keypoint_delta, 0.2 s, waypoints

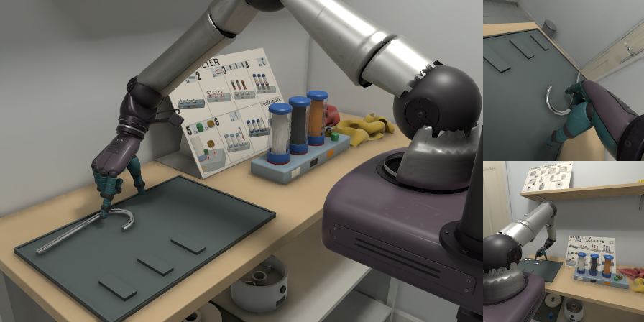R -246 443 820, 0 100 0, -49 0 -87, 70, tips 15 -12 123, 15 104 124, 6 44 76, -10 40 66, -21 39 60. Base. Camera 484, 0 39 92, 100 0 0

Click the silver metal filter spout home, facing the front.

R500500500498500496502500504t500507501i499495500m500500498r500500499l500500500 B500501500
